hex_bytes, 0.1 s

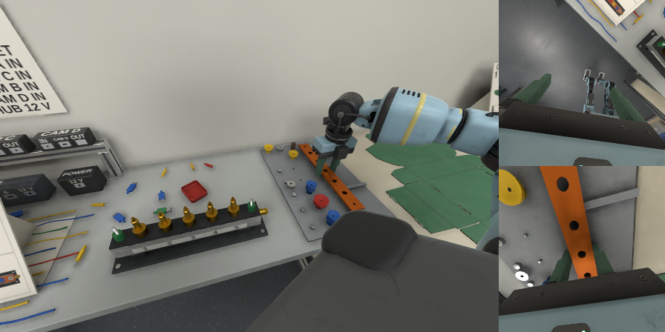R 247 413 471, 0 100 0, 97 0 26, 40. L -399 149 -60, 0 100 0, 77 0 64, 110. Base. Head -40 40. Camera 440, 0 64 77, 100 0 0

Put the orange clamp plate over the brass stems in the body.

806802746800800800BA3800800800800800800000800800800800800
